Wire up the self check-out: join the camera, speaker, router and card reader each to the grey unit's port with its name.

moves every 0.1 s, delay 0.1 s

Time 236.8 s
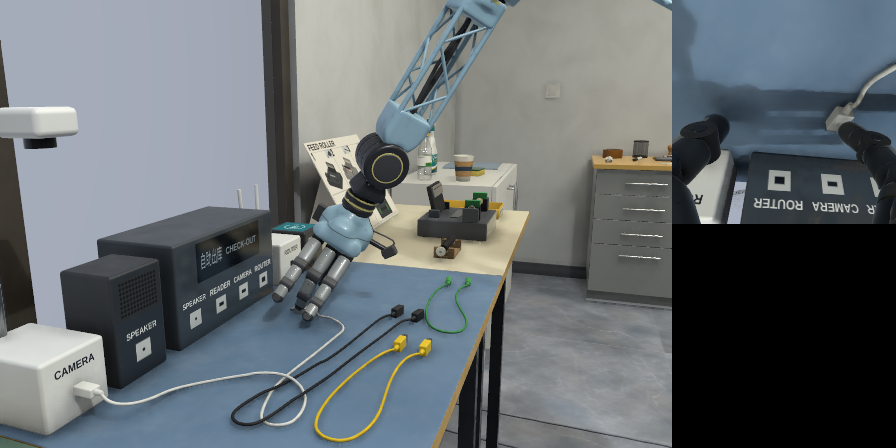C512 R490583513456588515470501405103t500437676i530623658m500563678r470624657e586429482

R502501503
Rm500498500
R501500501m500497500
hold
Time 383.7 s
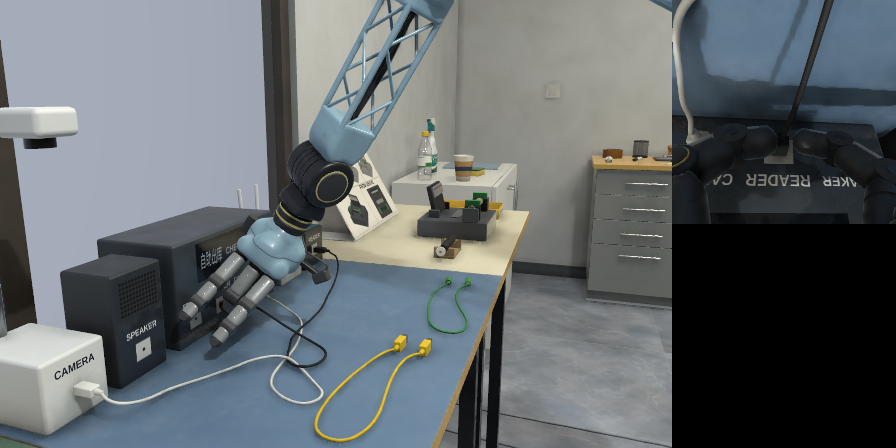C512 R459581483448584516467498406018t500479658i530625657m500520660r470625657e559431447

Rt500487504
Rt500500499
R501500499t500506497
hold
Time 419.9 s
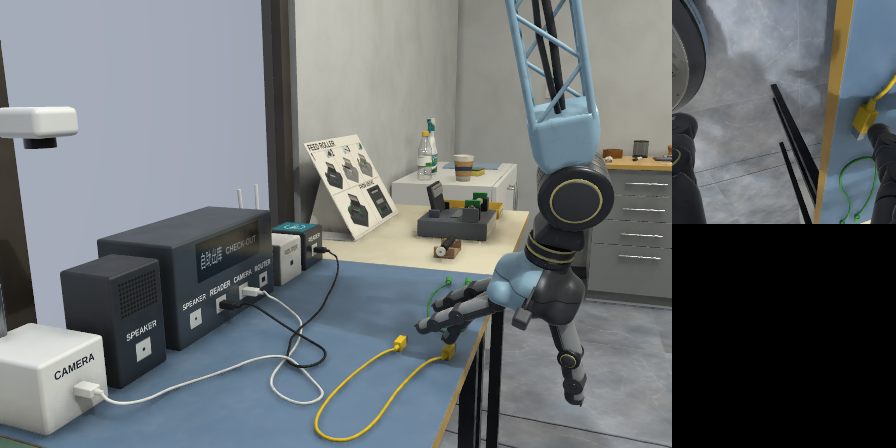C512 R561587440487594532416473547153t500407676i530625657m500591678r470625656e547411395

R500503499
R500503500
hold
R500502500
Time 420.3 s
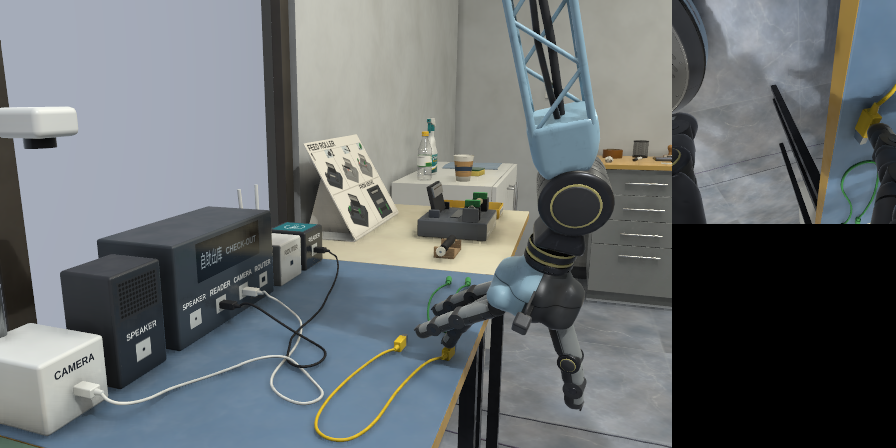C512 R561588440487594532416473547153t500407676i530625657m500591678r470625656e546413395

R500501500
hold
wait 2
R501500500
R502500499m500498501
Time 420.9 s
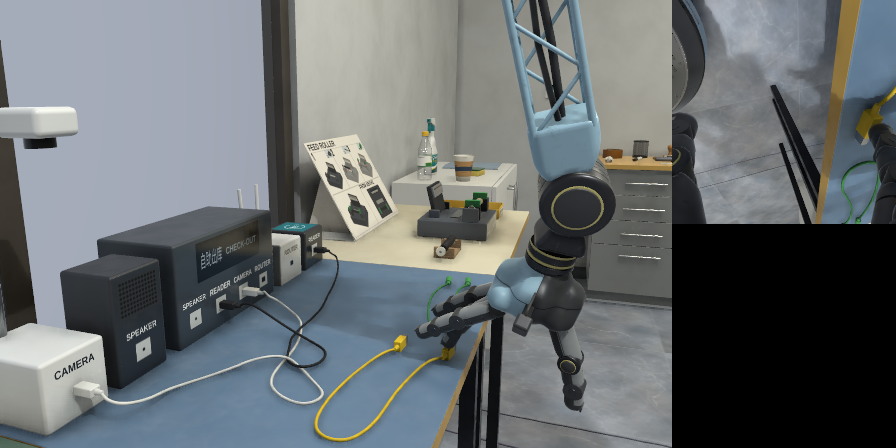C512 R562588440487594532416472547153t500407676i530625657m500591678r470625656e546413395

R503500499
R503500499
R503500499m500497501
R502500498
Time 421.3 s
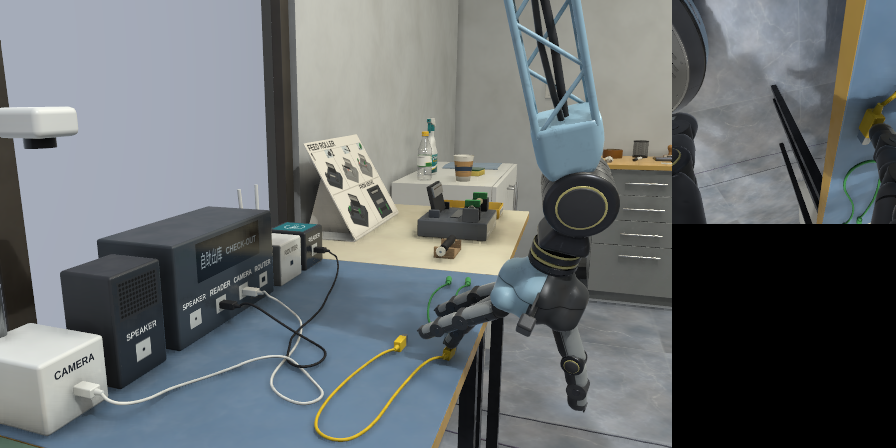C512 R563588440487594532416472547153t500407676i530625657m500592678r470625656e546413395

R503499498
R503499498m500497501
R503500499
R502500499m500499500
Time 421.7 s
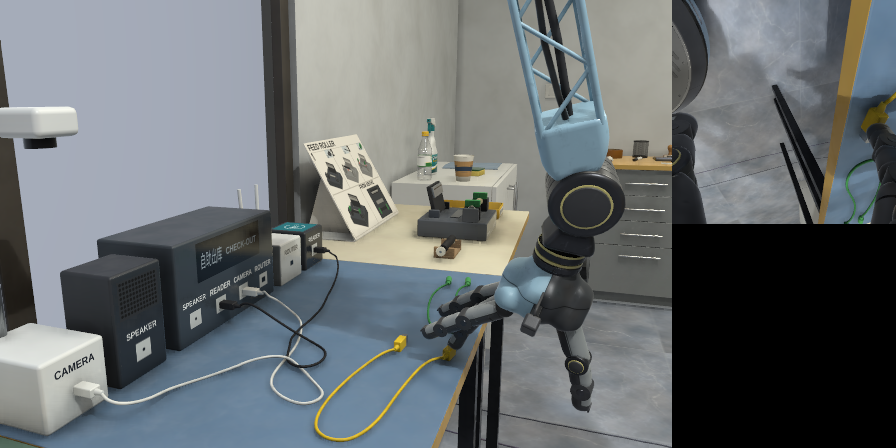C512 R564588439487594532416472547153t500407676i530625657m500589678r470625656e546413394

R502500499m500501500
R502500499
R502501499
hold
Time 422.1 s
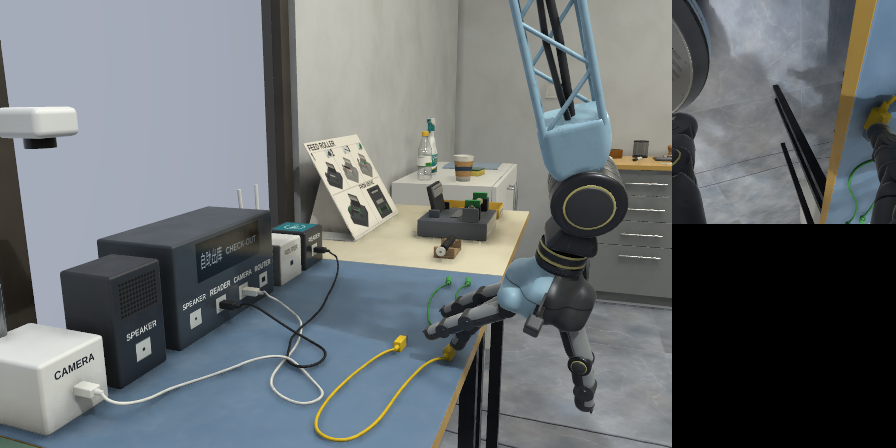C512 R564588438487594532416473547153t500407676i530625657m500590678r470625656e546413394

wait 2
R500499501
R499499501
R498499502
R496499502
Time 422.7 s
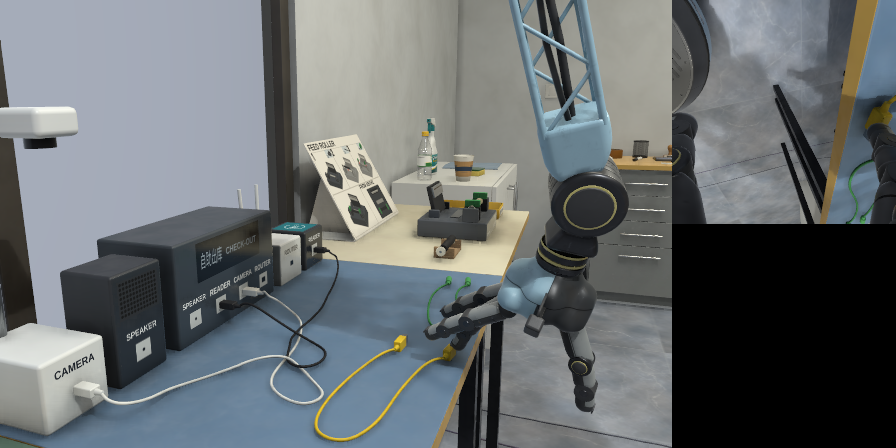C512 R564588439487594532416473547153t500407676i530625657m500590678r470625656e546413394

R496499502
R495499503
R495500503
R495500503
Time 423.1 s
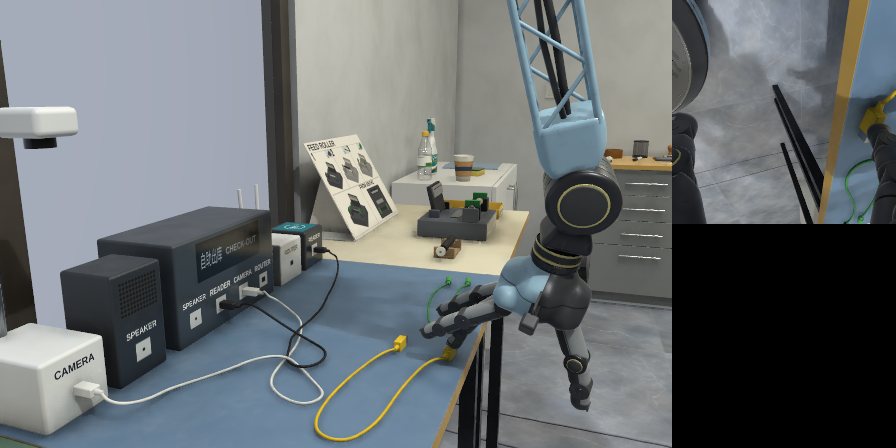C512 R563588440487594532416473547153t500407676i530625657m500590678r470625656e546412395

hold
R499501501
R500502500
R500503500
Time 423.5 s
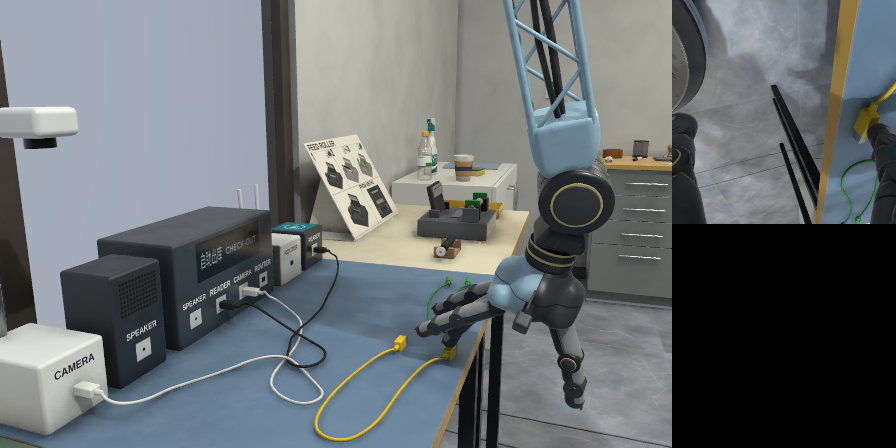C512 R562588440487594532416473547153t500407676i530625657m500590678r470625656e546412395

R500503500
hold
R499502500m500499500
R499502500499500499500
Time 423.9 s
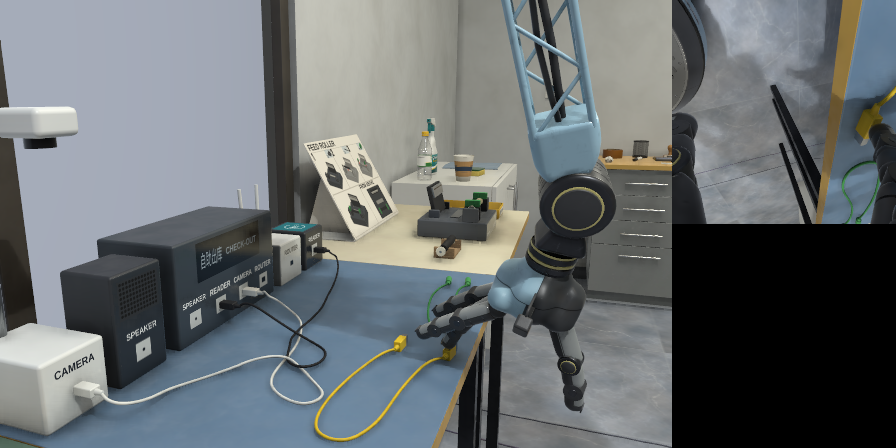C512 R562589440487594532417472547153t500407676i530625657m500592678r470625656e545413395

Rm500498500
Rm500497501
R500501500
Rm500496502
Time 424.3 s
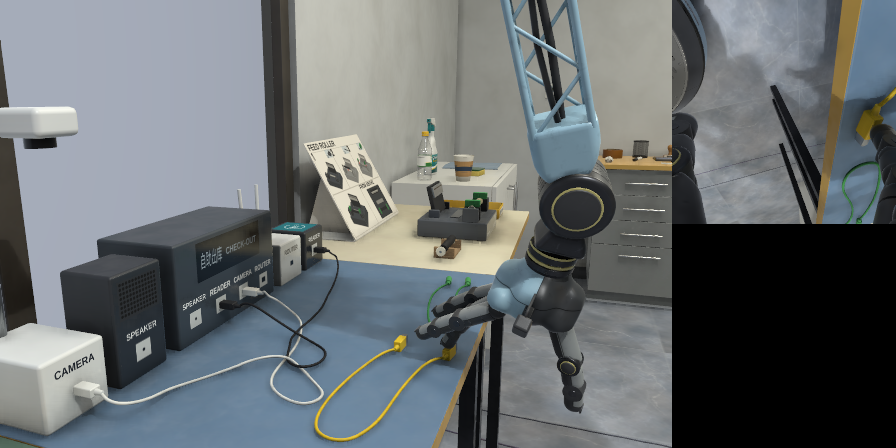C512 R561589440487594532417472548153t500407676i530625657m500592677r470625656e545413395

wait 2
Rm500496502
R500502500m500495502
hold
R501501499m500495503
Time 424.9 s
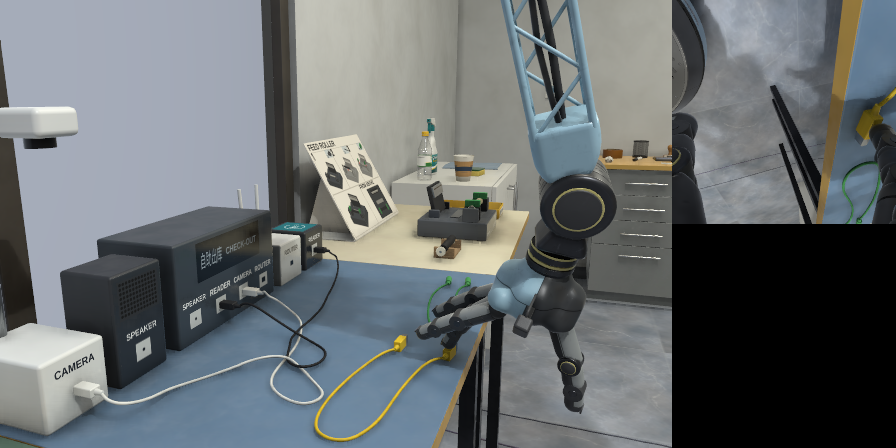C512 R562589440486594532417472547153t500407676i530625657m500592677r470625656e545414395

R502501498
R503501498m500494503
R503501498m500493503
R504501498m500492503
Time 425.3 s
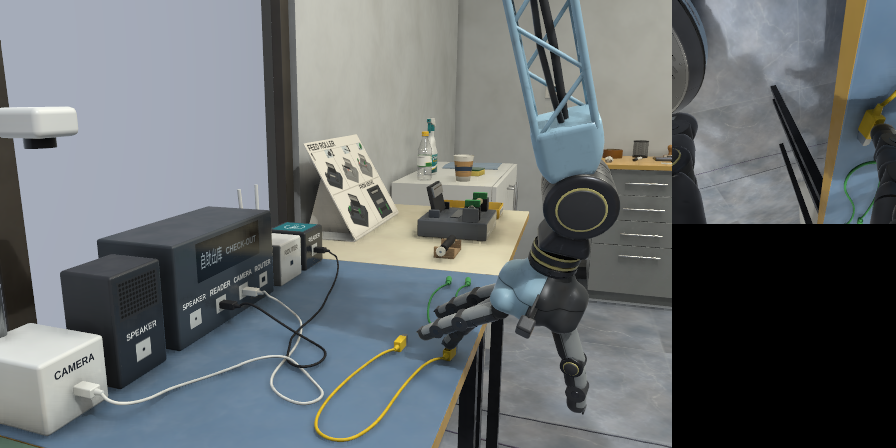C512 R563589439487594532417472547153t500407676i530625657m500593677r470625656e545414395

R504501498m500491503
R504501498
R503501498m500490503
R503502498
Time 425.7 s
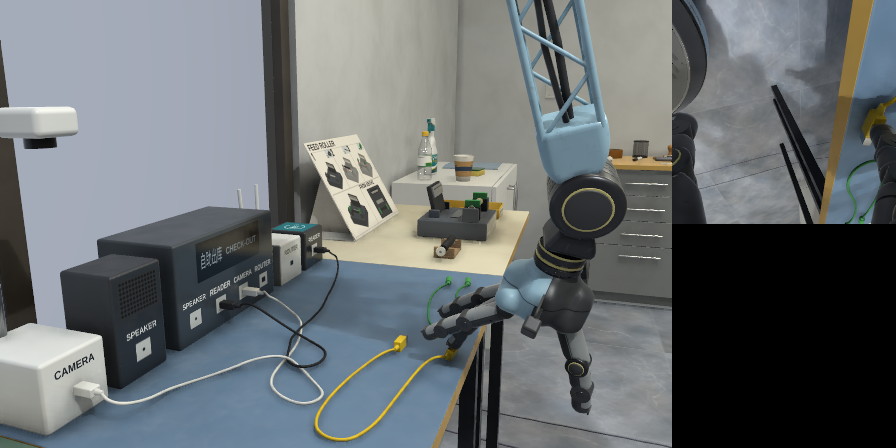C512 R564589439486594532417472547153t500407676i530625657m500592677r470625656e545414394

Rm500491503
R501502499
hold
hold
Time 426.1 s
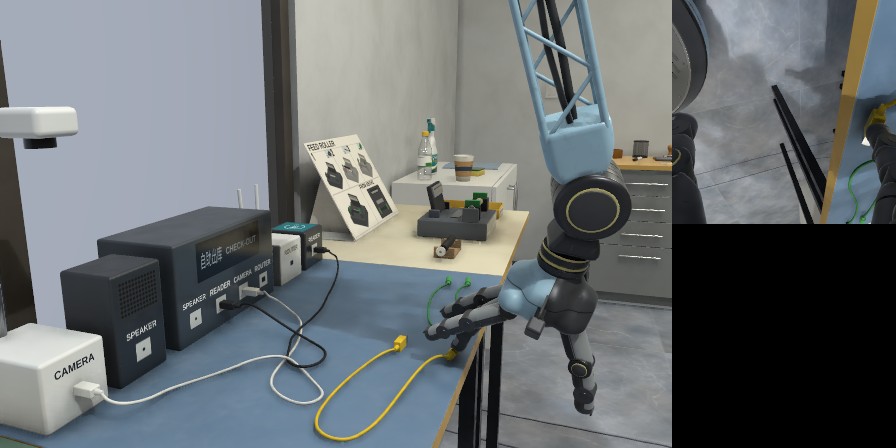C512 R564589438486594532417471547153t500407676i530625657m500589678r470625656e545414394

Rm500495502
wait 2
R501502500
Rm500496502
R502502499
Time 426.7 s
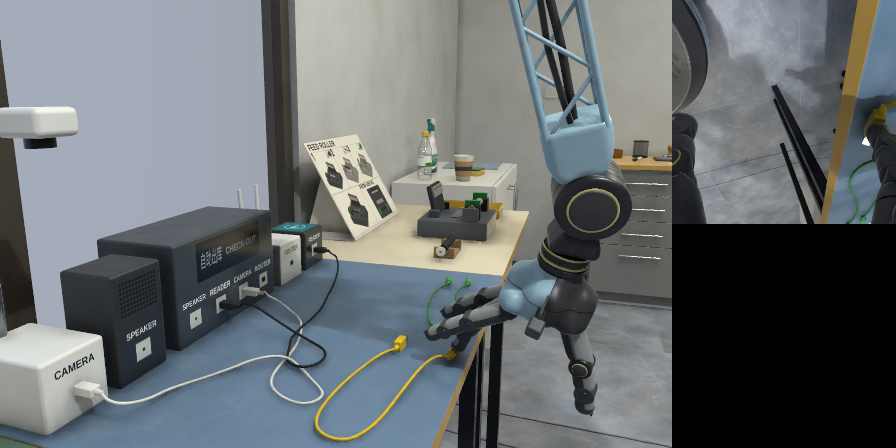C512 R565589438486594532417471547153t500407676i530625657m500589678r470625656e545414394

R503502498
R503503498
R503503499
R503503499m500495502
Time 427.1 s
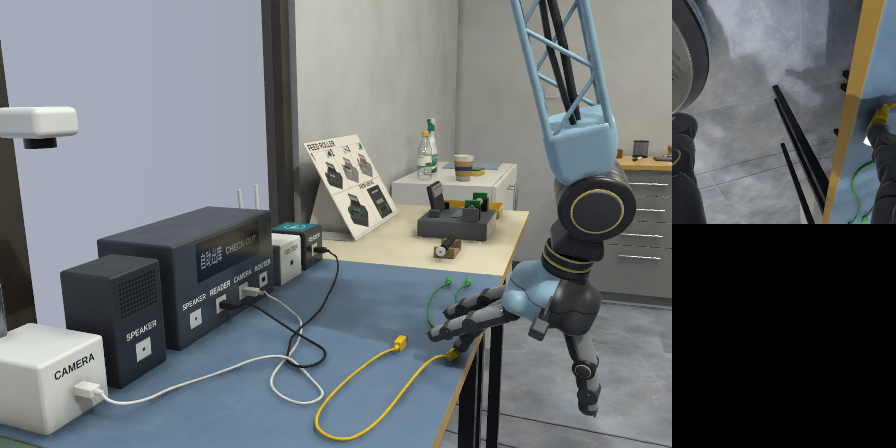C512 R566589438486594532417472547153t500407676i530625657m500590678r470625656e545415394

R503504499
R502504499
R502504499
R501504499
